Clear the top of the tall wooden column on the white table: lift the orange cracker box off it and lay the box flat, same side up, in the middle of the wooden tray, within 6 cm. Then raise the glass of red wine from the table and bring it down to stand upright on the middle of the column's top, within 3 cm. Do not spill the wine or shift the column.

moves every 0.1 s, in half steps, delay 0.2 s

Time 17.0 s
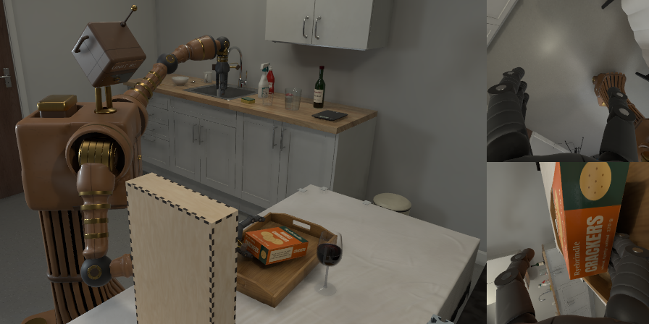C521 R516695579577536553471593479113t500435645i523563647m500566646r477566646e391696525 L476608807500600500508500400126t500576645i523426647m500426647r477426647e414568751

R464494475
R466476477502500502500i500499500
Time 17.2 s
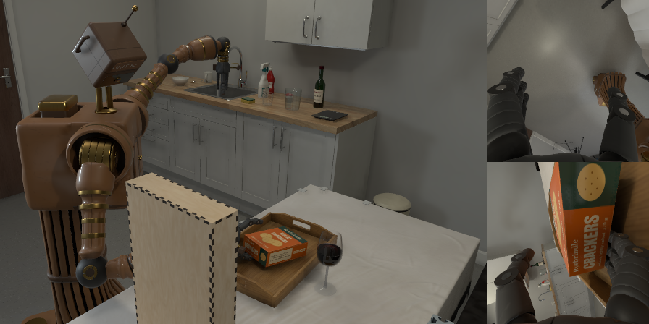C521 R513697577577536553471593479112t500434645i523562647m500565647r477564646e388693521 L477608807500600500508500400126t500576645i523426647m500426647r477426647e414568751

R474452478505500505500i500501500
R487432480512498510500i500502500
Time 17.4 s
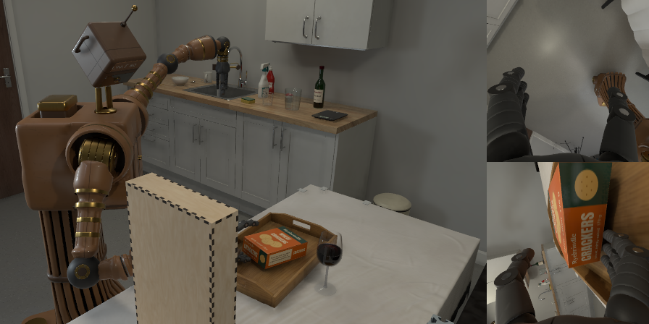C521 R509696574577536553471593479112t500435645i523562647m500564647r477564647e385689514 L476607807500600500508500400126t500576645i523426647m500426647r477426647e414568751

R503420479529500518500
R519420477544502524500
